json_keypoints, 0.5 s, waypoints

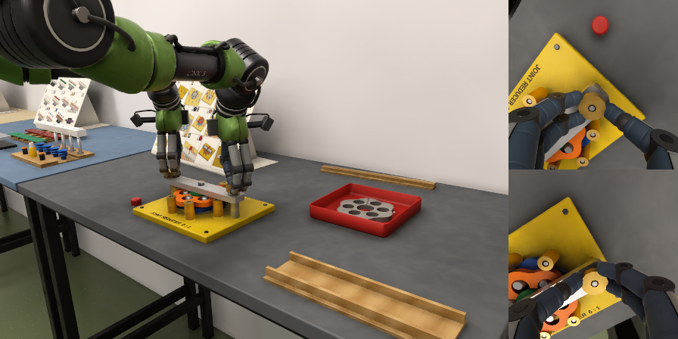R 581 -104 934, -3 -6 -100, -42 -91 7, 18, tips 0 -19 145, 12 13 145, -12 20 147. L 579 91 933, -6 -4 -100, 79 61 -7, 19, tips 0 19 144, 12 -20 147, -12 -14 146. Base. Camera 17 -675 1202, 71 65 -29, 67 -74 -4
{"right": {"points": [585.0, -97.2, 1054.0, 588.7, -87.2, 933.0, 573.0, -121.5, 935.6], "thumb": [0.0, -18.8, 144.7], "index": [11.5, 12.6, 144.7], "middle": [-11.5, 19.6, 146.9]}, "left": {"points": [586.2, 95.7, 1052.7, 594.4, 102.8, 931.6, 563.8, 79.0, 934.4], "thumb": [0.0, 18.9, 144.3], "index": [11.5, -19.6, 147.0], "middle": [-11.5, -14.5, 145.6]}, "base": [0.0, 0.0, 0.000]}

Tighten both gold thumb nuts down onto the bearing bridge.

{"right": {"points": [584.7, -101.5, 1054.9, 586.2, -100.2, 934.5, 568.6, -110.5, 935.9], "thumb": [0.0, 2.8, 135.2], "index": [11.5, 8.7, 143.9], "middle": [-11.5, -1.8, 138.0]}, "left": {"points": [584.8, 91.3, 1053.7, 586.6, 91.7, 933.3, 566.0, 90.6, 934.8], "thumb": [0.0, 0.5, 136.9], "index": [11.5, 1.6, 137.5], "middle": [-11.5, -5.9, 141.6]}, "base": [0.1, 0.0, 0.000]}
